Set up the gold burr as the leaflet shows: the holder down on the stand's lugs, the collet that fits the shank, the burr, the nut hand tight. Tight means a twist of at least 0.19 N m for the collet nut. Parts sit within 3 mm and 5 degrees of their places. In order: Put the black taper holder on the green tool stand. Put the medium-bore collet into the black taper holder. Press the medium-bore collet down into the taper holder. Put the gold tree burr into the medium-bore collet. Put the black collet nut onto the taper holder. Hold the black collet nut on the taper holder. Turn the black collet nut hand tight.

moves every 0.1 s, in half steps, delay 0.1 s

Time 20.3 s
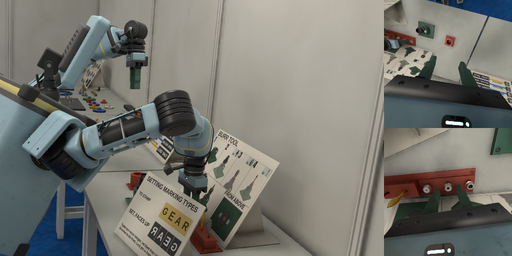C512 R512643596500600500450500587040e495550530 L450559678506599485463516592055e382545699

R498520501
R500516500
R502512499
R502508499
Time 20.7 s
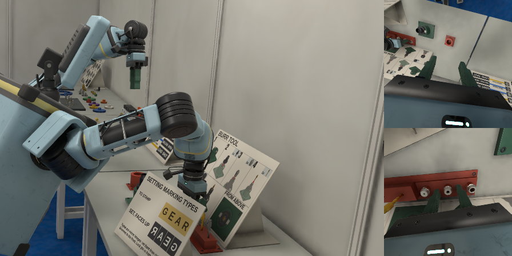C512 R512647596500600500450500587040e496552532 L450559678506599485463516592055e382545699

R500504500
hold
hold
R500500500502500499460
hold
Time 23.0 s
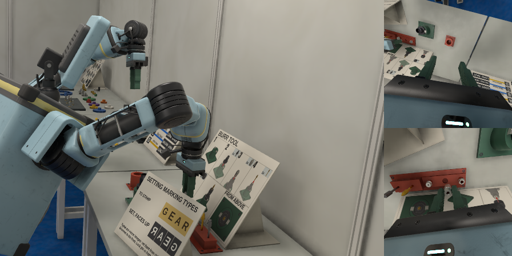C512 R508629598500600500450500587020e491544528 L450559678506599485463516592055e382545699

R469454522e498496501
R466456524e496492505
R462460526e500496510
R457466530e500496514
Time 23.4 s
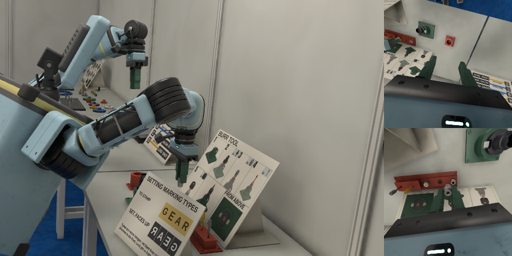C512 R501619602500600500450500587020e490542529 L450559678506599485463516592055e382545699

R454474532e505502521
R452482533e506502525
R452490533e508504529
R450496533e509504533
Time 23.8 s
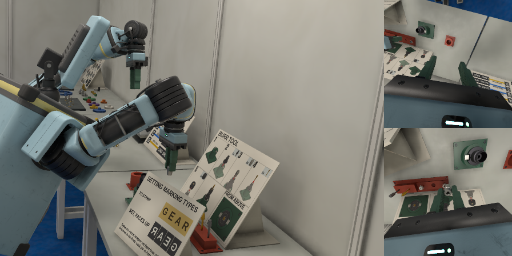C512 R491612609500600500450500587020e490542534 L450559678506599485463516592055e382545699

R452498533e507506534
R456500531e507508534
R459500529e509512533
R461500528e509512533
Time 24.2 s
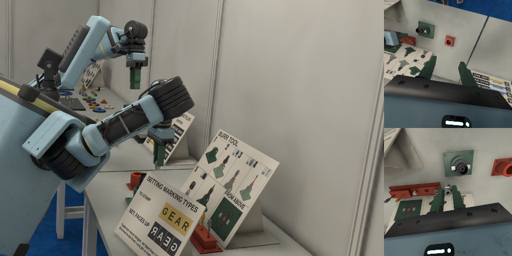C512 R481612617500600500450500587020e492543541 L450559678506599485463516592055e382546699

R466504524e510516532
R469508522e511518529
R476516514e507514524
R484520509e504510517
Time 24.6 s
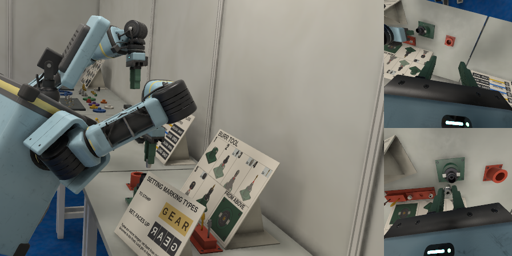C512 R473613622500600500450500587020e494546549 L450559678506599485463516592055e382545699

R492520506e505510511
R495518503e509516509
R498512501e511520505
R500506500e508516501
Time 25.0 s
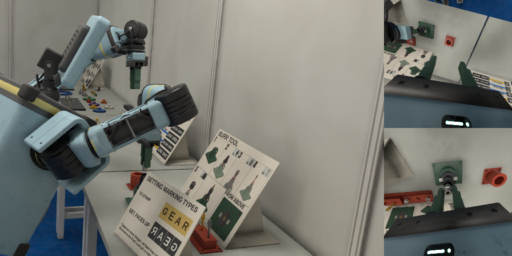C512 R470617624500600500450500587020e495549552 L450559678506599485463516592055e382545699

R500502500e504508499
hold
hold
hold
R500502500
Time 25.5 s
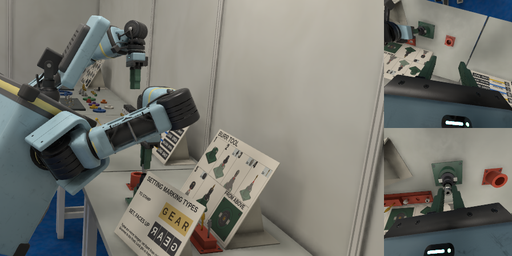C512 R470618624500600500450500587020e496551552 L450559678506599485463516592055e382545699

hold
R500504500
R502506499
R502508499
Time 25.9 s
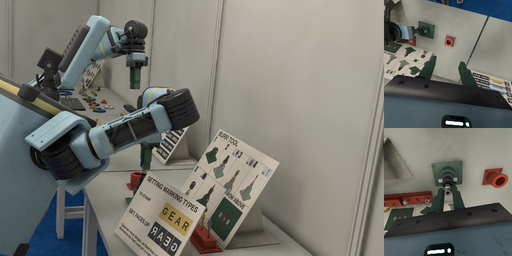C512 R470619624500600500450500587020e497551552 L450559678506599485463516592055e382545699

R500508500
R500508500
R500510500
R500510500
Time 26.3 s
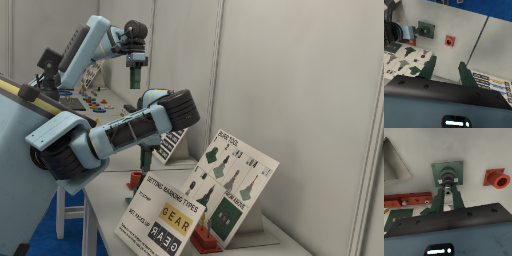C512 R471621623500600500450500587020e497552552 L450559678506599485463516592055e382545699

R500510500
R500510500
R500508500
R500508500
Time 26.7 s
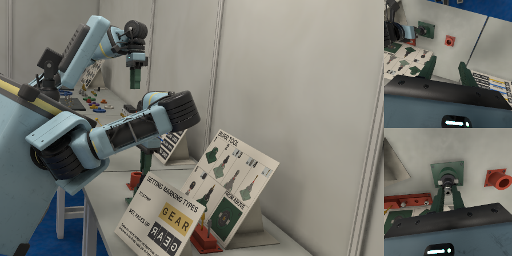C512 R471623623500600500450500587020e497553552 L450559678506599485463516592055e382545699

R500506500
R500504500
hold
R500502500
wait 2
R500502500500500500515
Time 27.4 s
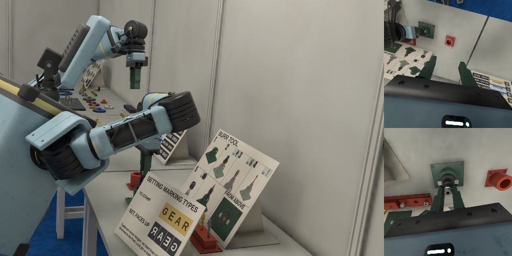C512 R471624623500600500450500587020e497553553 L450559678506599485463516592055e382545699

R500502500500500500510
hold
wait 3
R500498500
R500492500
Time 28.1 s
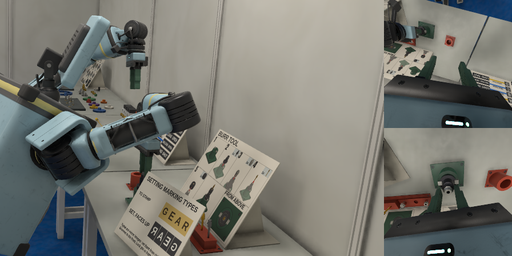C512 R471624623500600500450500587030e497553553 L450559678506599485463516592055e382545699

R500484500
R499478498
R502472496
R507468493
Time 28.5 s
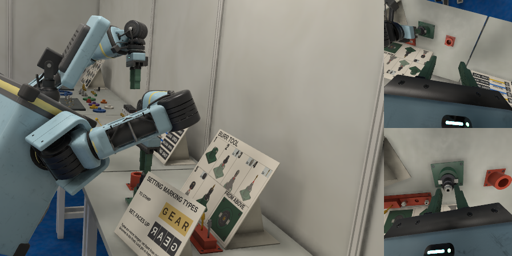C512 R471621623500600500450500587030e497552552 L450559678506599485463516592055e382545699

R517470483e502500474
R528476473e505506462
R536490465e507512454
R541498457
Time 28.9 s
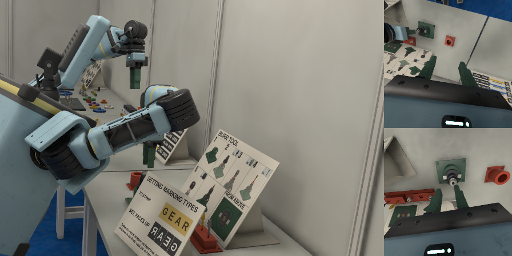C512 R474615620500600500450500587030e497551546 L450559678506599485463516592055e382545699

R544502452
R548502450
R551502447
R553502443e500528437
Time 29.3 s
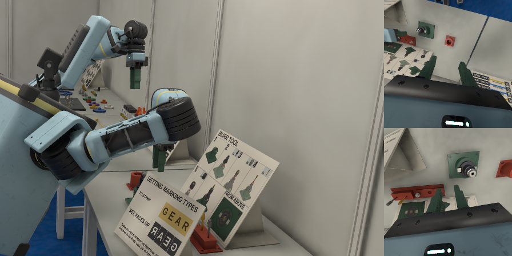C512 R484615610500600500450500587030e498555533 L450559678506599485463516592055e382545699

R553502443e499534440
R556504444
R556502444
R554500445
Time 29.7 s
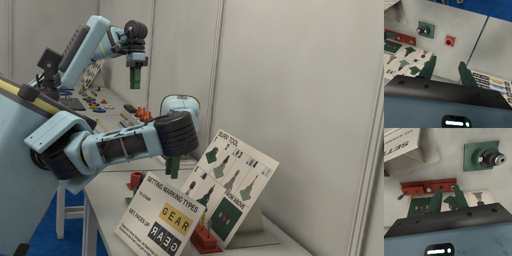C512 R496615597500600500450500587030e497562520 L450559678506599485463516592055e382545699

R553500443
R551502444
R551504447
R549506448
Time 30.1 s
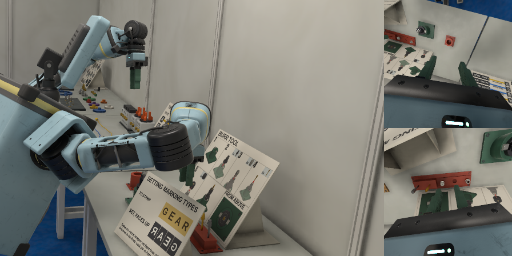C512 R508615585500600501450499587030e495567508 L450559678506599485463516592055e382545699

R546510453
R539518458
R532528465
R524536476
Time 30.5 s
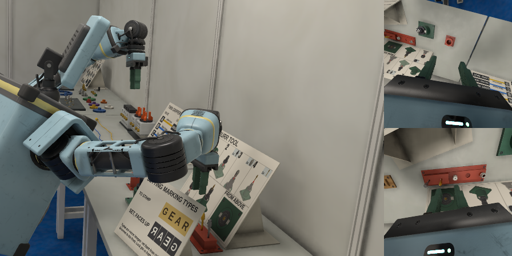C512 R518618574500600500450500587030e492572502 L450559678506599485463516592055e382545699

R517538486e500522493
R509536491
R505530497
R502524499
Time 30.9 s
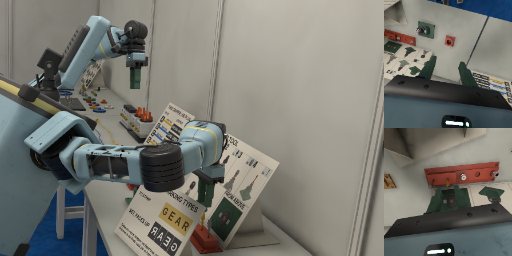C512 R522626570500600500450500587030e492576499 L450559678506599485463516592055e382545699

R500516500
R500510500
hold
hold
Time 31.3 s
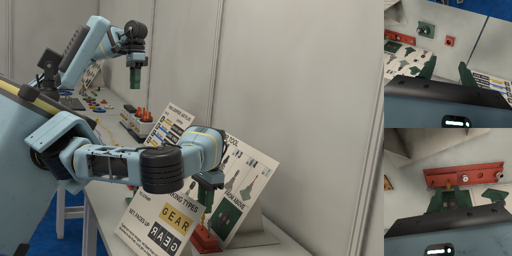C512 R522630570500600500450500587030e492577499 L450559678506599485463516592055e382545699

hold
R500502500
R500506500
R498512501
R498518501
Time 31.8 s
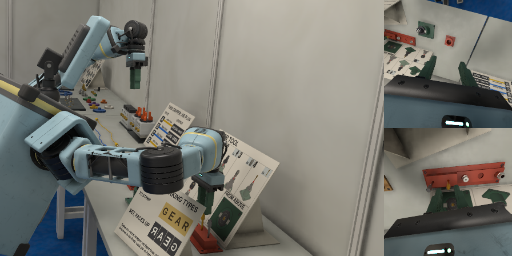C512 R522631570500600500450500587030e492578499 L450559678506599485463516592055e382545699

R498522501
R498522501
R500520500
R500518500
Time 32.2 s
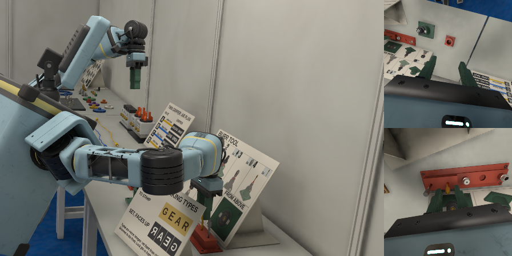C512 R522636570500600500450500587030e492578499 L450559678506599485463516592055e382545699

R500514500
R500508500
R500504500
hold
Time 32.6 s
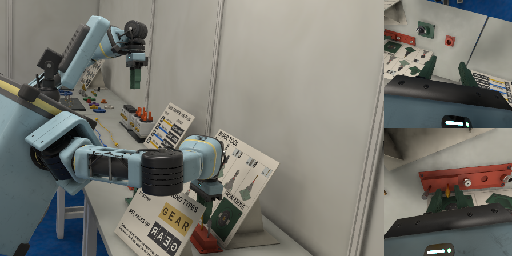C512 R522638570500600500450500587030e492579499 L450559678506599485463516592055e382545699

hold
hold
R500500500500500500470
hold
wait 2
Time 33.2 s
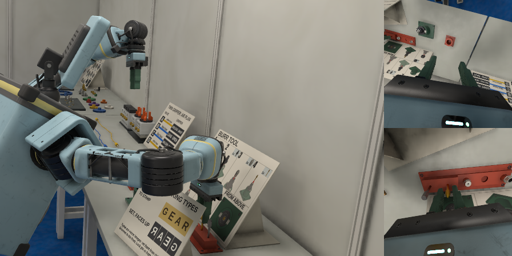C512 R522638570500600500450500587014e492579499 L450559678506599485463516592055e382545699

hold
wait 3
R500496500
R500494500
R500490500
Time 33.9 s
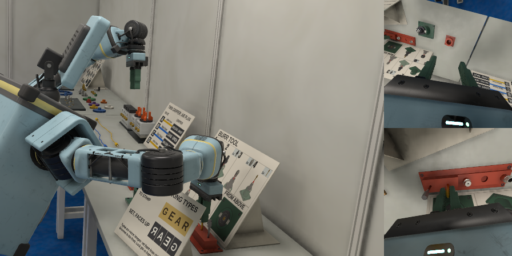C512 R522638570500600500450500587010e492579499 L450559678506599485463516592055e382545699

R500484500
R498478501
R498472501
R500468500
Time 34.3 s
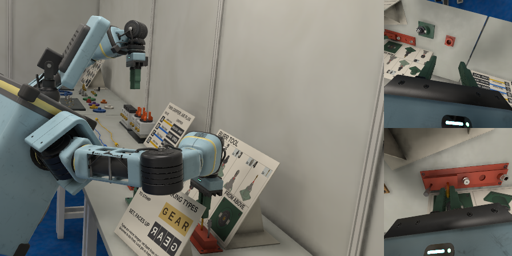C512 R521634570500600500450500587010e492578499 L450559678506599485463516592055e382545699

R500464500
R498460501
R498456504
R491454509
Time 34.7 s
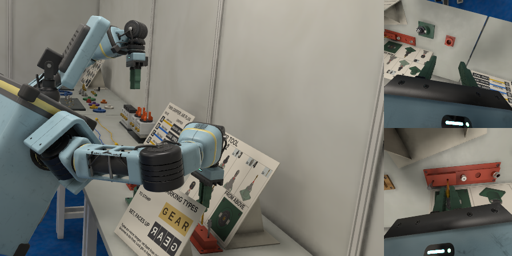C512 R521626570500600500450500587010e491576499 L450559678506599485463516592055e382545699

R485454513e503488508
R477458523e508486519
R470464533
R466468539
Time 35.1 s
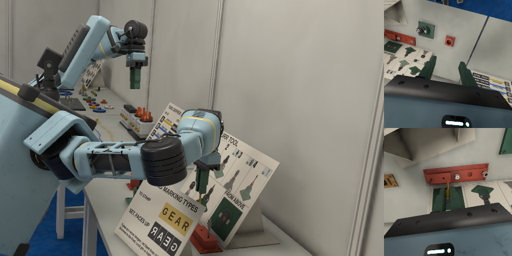C512 R517616574500600500450500587010e492573501 L450559678506599485463516592055e382545699

R463468541
R459468543
R459468543
R458468544
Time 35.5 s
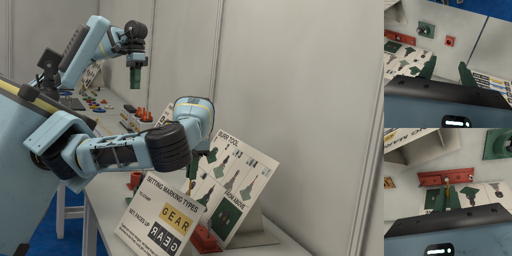C512 R509609584500600500450500587010e494566508 L450559678506599485463516592055e382545699

R456468545
R454472547e506472540
R453478548
R453484548
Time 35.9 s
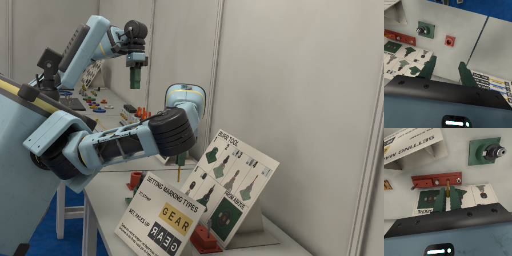C512 R499602594500600500450500587010e495559516 L450559678506599485463516592055e382545699

R454486547
R456492545
R457496547
R456498545e500482546
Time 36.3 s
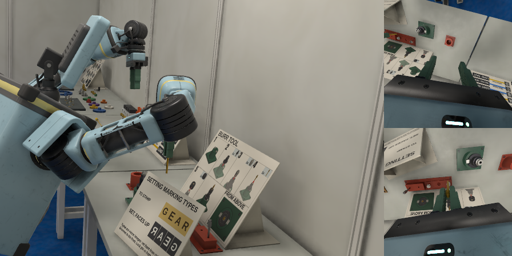C512 R489600604500600500450500587010e495552526 L450559678506599485463516592055e382545699

R459500543e500486546
R463502541e498484546
R463500541e494482543
R465500537e494486541
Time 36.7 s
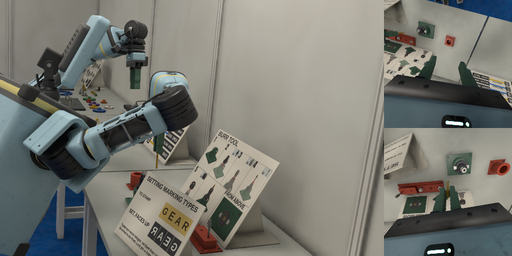C512 R480600614500600500450500587010e495548537 L450559678506599485463516592055e382545699

R469500532
R472502529
R474506526
R482512520
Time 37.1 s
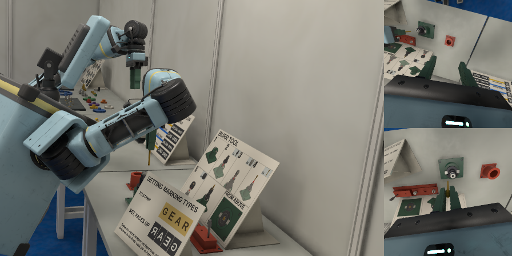C512 R473600621500600500450500587010e493545545 L450559678506599485463516592055e382545699

R489518512
R493518507
R497516502
R498512501
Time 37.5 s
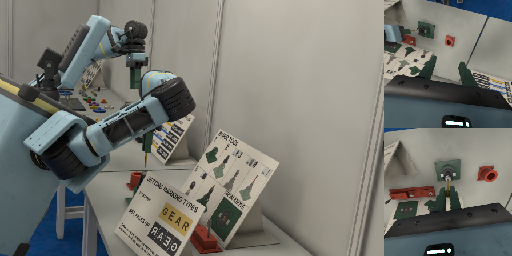C512 R471604623500600500450500587010e493544549 L450559678506599485463516592055e382545699

R500506500
hold
hold
R500500500
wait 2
R500502500
hold
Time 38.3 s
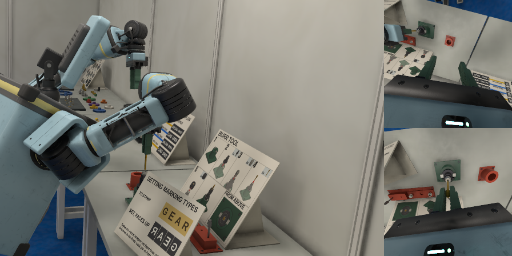C512 R471605623500600500450500587010e493545550 L450559678506599485463516592055e382545699

R500504500
R498504501
R498504501
R501504502
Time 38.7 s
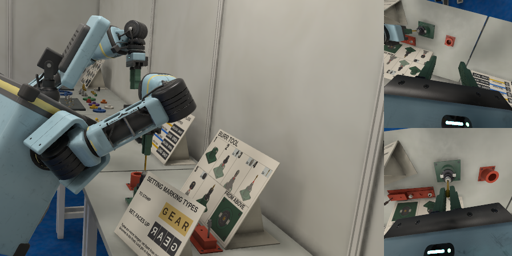C512 R470606624500600500450500587010e493545550 L450559678506599485463516592055e382545699

R503504500
R500504500
R499504498
R500504500
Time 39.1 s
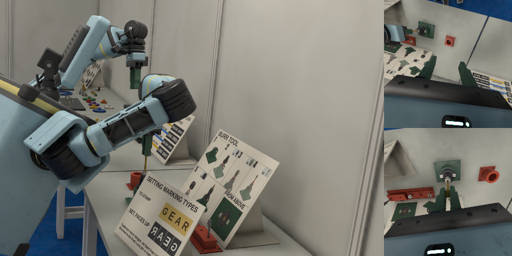C512 R471607624500600500450500587010e493545550 L450559678506599485463516592055e382545699

R500504500
R500504500
R500504500
R500506500
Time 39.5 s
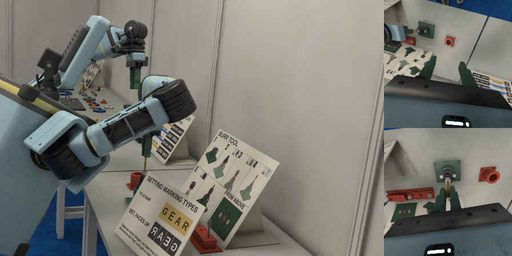C512 R470608624500600500450500587010e494546550 L450559678506599485463516592055e382545699

R500506500
R500506500
R500508500
R500508500e506510501
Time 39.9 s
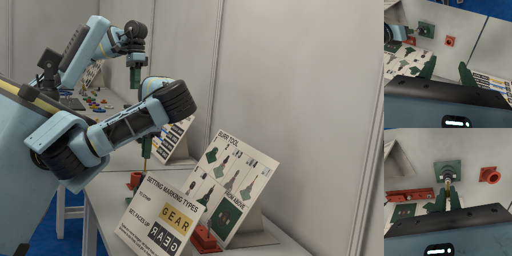C512 R470609624500600500450500587010e494546550 L450559678506599485463516592055e382545699

R500506500
R500506500
R500508500
R500508500
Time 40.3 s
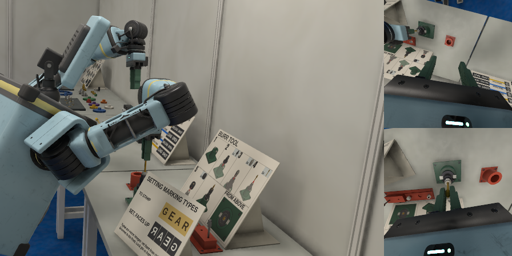C512 R471611624500600500450500587010e495547551 L450559678506599485463516592055e382545699

R500508500
R500508500
R500508500
R500508500
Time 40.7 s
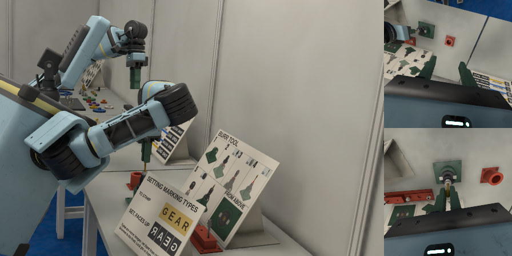C512 R470613624500600500450500587010e495548551 L450559678506599485463516592055e382545699

R500508500
R500508500
hold
R500504500
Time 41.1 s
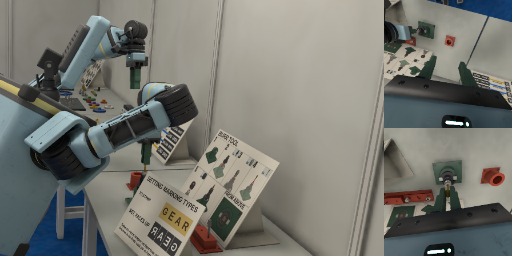C512 R470615624500600500450500587010e495549551 L450559678506599485463516592055e382545699

hold
R500504500
hold
R500504500
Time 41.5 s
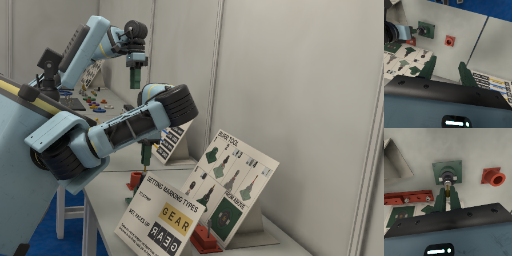C512 R471615624500600500450500587010e495549551 L450559678506599485463516592055e382545699

hold
R500504500
hold
R500504500
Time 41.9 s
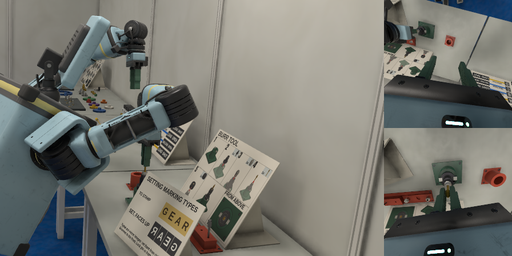C512 R471616624500600500450500587010e495549551 L450559678506599485463516592055e382545699

R500504500
R500504500
hold
R500504500
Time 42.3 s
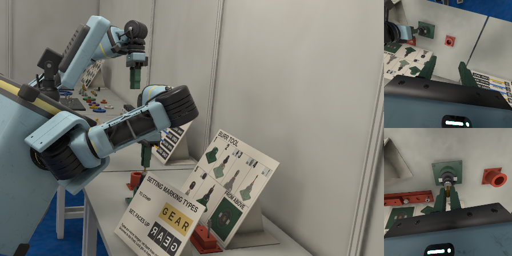C512 R471617624500600500450500587010e496549552 L450559678506599485463516592055e382545699

R500504500
R500504500
R500504500
hold
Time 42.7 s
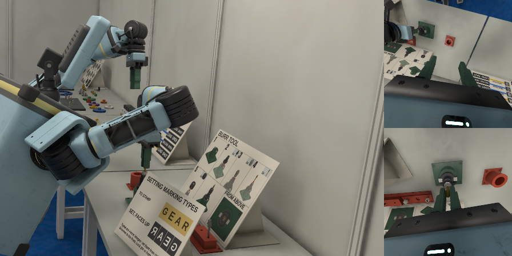C512 R471618624500600500450500587010e496550552 L450559678506599485463516592055e382545699

R500502500
R500504500
hold
R500502500
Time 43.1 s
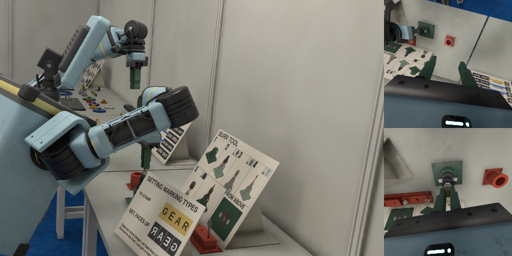C512 R471619624500600500450500587010e496550552 L450559678506599485463516592055e382545699

R500500500
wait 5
R500500500500500500539
hold
hold
hold
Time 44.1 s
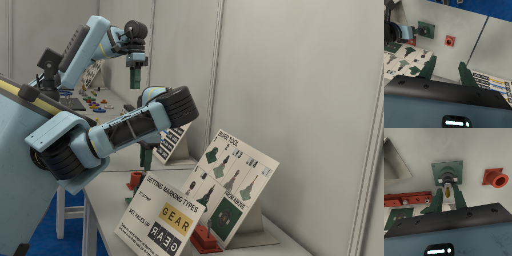C512 R470619624500600500450500587033e496550552 L450559678506599485463516592055e382545699

hold
hold
hold
hold
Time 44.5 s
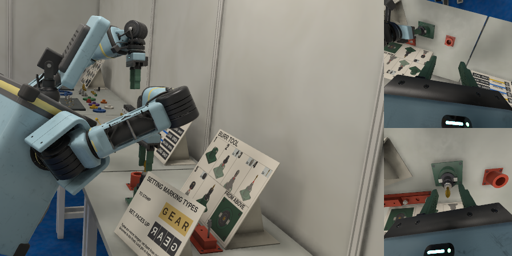C512 R470619624500600500450500587049e496550552 L450559678506599485463516592055e382545699

R500498500
R500494500
R498488501
R498482501
R500476500
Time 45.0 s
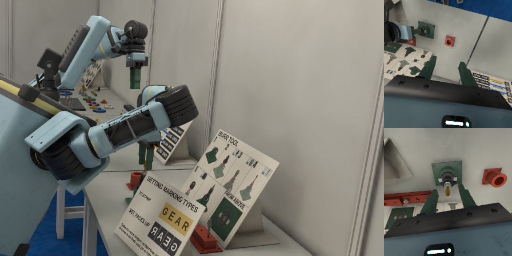C512 R470617624500600500450500587049e495549552 L450559678506599485463516592055e382545699

R502468499
R502462499
R500458497500498500500
R501454492
